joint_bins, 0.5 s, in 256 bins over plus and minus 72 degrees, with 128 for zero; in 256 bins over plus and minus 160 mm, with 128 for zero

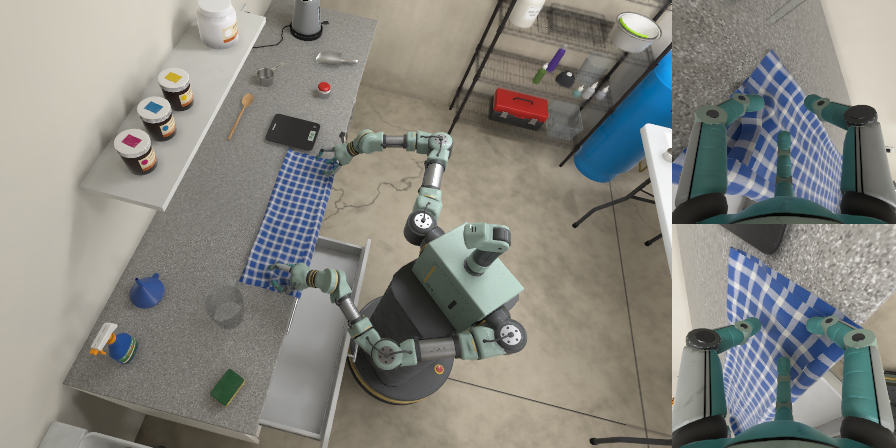R joints 85 144 -98 107 103 -40 -157, 91 -745 943, 55 -41 -73, -42 62 -66, 59, tips 0 -38 146, 32 18 147, -33 19 146. L joints 74 -20 -81 72 48 -62 -114, 512 -380 976, 51 -69 -51, 33 -40 86, 53, tips 0 35 147, 30 -17 147, -30 -17 146. Torso joints 330. Camera 765 154 2348, -34 -38 -86, -84 53 10

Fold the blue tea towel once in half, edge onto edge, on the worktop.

123 126 126 138 94 129 154 109 128 128 128 128 128 128 128 128 128 124 128 124 131 130 123 131 95 128 128 128 128 128 128 128 128 128 128
